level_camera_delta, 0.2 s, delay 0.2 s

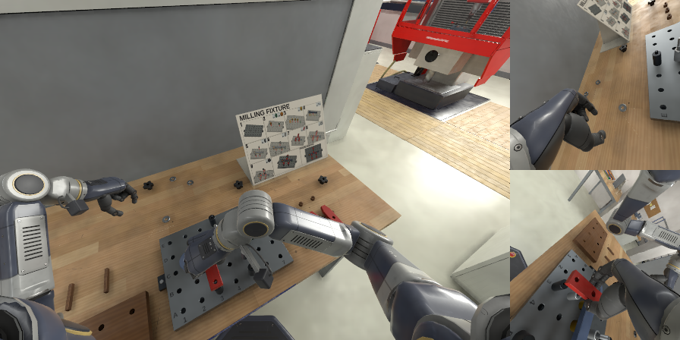R -118 506 159, -12 97 20, -89 -1 -46, 24, tips 15 25 124, 24 64 125, 7 64 126, -10 43 56, -22 41 51. L -397 493 321, 1 100 0, -44 0 -90, 20, tips 15 -22 124, 15 -71 126, 6 -43 74, -10 -40 66, -21 -39 59. Base. Head 0 46. Camera 1480, 0 72 70, 100 0 0

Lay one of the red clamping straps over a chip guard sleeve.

R499505501501500501485t501523493i498489496m499489496r500499500l501500501 L500500500500500500499t500500500i500500500m500500500r500500500l499500500 B500500500
